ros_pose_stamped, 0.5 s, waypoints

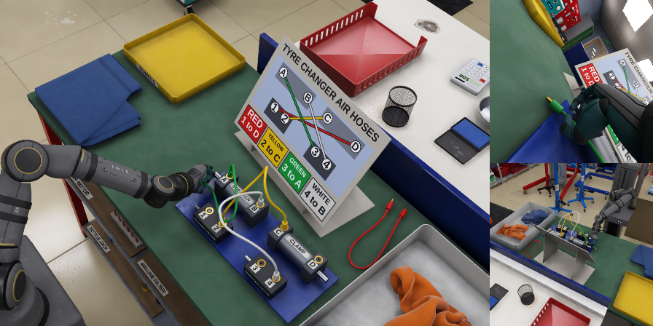R 630 23 26, 39 -12 -91, 88 33 34, 4, tips 15 27 90, 15 52 92, 5 36 62. Base. Camera 93 -708 1315, 41 45 -80, 77 -64 4
pose: {position: {x: 0.6302, y: 0.0233, z: 0.0264}, orientation: {x: 0.576, y: 0.790, z: 0.069, w: 0.196}}
gripper: {position: 0.0041}
thumb: {thumb_x: 0.0148, thumb_y: 0.0273, thumb_z: 0.0901}
index: {index_x: 0.0150, index_y: 0.0516, index_z: 0.0915}
middle: {middle_x: 0.0052, middle_y: 0.0362, middle_z: 0.0620}
base: {forward: 0.0000, left: 0.0000, turn_left: 0.000}

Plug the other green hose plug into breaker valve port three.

pose: {position: {x: 0.6329, y: 0.0218, z: 0.0186}, orientation: {x: 0.533, y: 0.815, z: 0.087, w: 0.208}}
thumb: {thumb_x: 0.0148, thumb_y: 0.0268, thumb_z: 0.0902}
index: {index_x: 0.0153, index_y: 0.0521, index_z: 0.0913}
middle: {middle_x: 0.0052, middle_y: 0.0363, middle_z: 0.0622}
base: {forward: -0.0001, left: -0.0001, turn_left: 0.000}
